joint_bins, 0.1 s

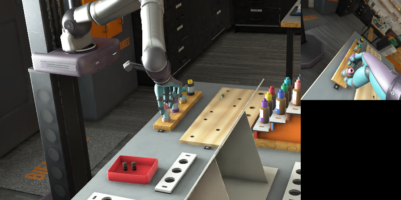R joints -2 70 -58 75 -109 -101 21, 511 -159 67, -3 -1 -100, -14 99 -1, 41, tips 15 19 124, 24 75 125, 6 74 125, -10 40 66, -21 39 60. Torso joints 681. Base. Camera 1266 -1505 733, -48 79 -38, 87 49 -8

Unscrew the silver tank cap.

128 128 128 127 127 127 126 54 128 127 128 128 128 128 128 128 128 128 128 128 128 128 128 128 128 128 128
